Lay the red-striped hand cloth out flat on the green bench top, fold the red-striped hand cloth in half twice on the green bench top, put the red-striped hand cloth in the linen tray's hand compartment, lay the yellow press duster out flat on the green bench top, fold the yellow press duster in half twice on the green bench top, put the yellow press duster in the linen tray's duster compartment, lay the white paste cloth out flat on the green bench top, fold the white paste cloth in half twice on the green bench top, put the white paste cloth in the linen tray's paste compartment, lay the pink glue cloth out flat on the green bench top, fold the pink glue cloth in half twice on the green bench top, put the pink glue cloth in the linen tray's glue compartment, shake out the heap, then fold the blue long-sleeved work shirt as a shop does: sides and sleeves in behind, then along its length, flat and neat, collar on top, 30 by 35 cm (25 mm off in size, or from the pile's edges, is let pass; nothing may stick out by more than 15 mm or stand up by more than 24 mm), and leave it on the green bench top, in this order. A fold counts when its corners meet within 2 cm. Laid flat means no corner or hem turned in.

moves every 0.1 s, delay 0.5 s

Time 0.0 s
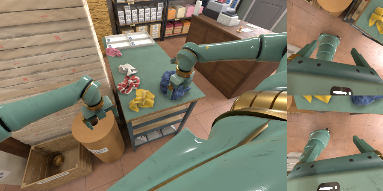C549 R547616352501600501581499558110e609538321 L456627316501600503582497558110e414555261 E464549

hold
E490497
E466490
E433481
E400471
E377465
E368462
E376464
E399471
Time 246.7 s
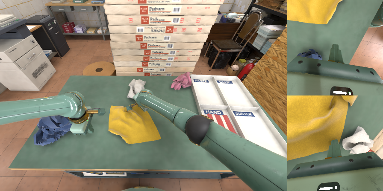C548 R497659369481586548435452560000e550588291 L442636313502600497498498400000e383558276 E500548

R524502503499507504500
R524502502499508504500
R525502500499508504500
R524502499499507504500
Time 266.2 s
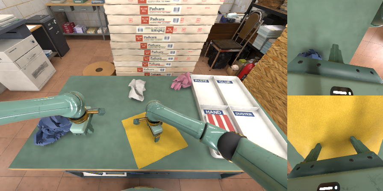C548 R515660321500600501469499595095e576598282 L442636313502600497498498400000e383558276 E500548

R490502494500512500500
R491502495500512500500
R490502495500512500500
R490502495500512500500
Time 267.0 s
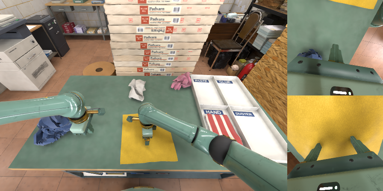C548 R507660318500600501500499600095e570601280 L442636313502600498498498400000e383558276 E500548

hold
hold
R504492497
R509482495
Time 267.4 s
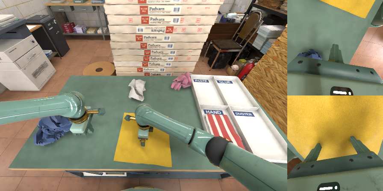C548 R504660316500600501512499599095e567601279 L442636313502600498498498400000e383558276 E500548

R511475495
R512476493501500501503 L502500498500500499515
R516484486503498503500 L507503491503500497500
R522492478505497505492 L513505482506501494524
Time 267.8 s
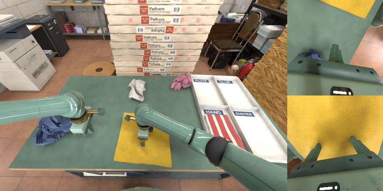C548 R504660316500600501512499599095e567602279 L442636313502600497498498400000e383558276 E500548

R526495473507497507500 L517506477507501493500
R526495472507496507500 L518506476507501492515
R526496473507496507500 L518506477507501492500
R526496473507496507495 L517506478507501492515
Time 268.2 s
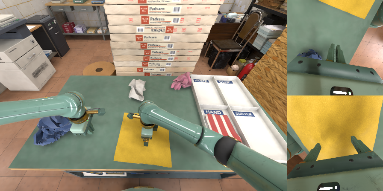C548 R509650313498600503512497599098e573601279 L443636313503600498498498400015e383559275 E500548

R526495472507497507500 L517505477507501492500
R526495472507497507500 L517505477507501492515
R525495473507496507500 L518505477507502492500
R525496474507496508495 L519506477506502492515
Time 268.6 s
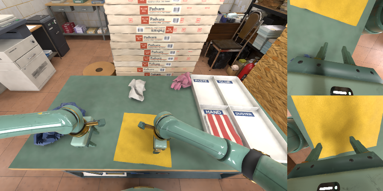C548 R521648301487598514507487599090e595603266 L451639302514599509497510401045e379562268 E500548

R525496475507496508500 L519505477506501492500
R523497477508496507500 L518506478507501492506
R509503483510497506500 L514510484510502493500
R495510489512497506500 L512514490513502494506
